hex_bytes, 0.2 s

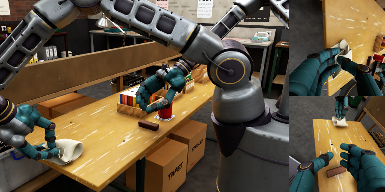R 16 435 1109, -68 64 -35, -63 -26 73, 25, tips 0 -28 232, 37 25 235, 0 25 234, -37 25 235. L -381 526 874, 32 81 49, 43 -58 69, 1, tips 0 14 231, 37 0 233, 0 -15 237, -37 -2 232. Camera 580, 0 33 94, 100 -1 0

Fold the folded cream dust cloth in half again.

800800800800800800E0C8008008008008008008008008008008008008107BC80C8027C6848FFF800800800800800800800800800800800800
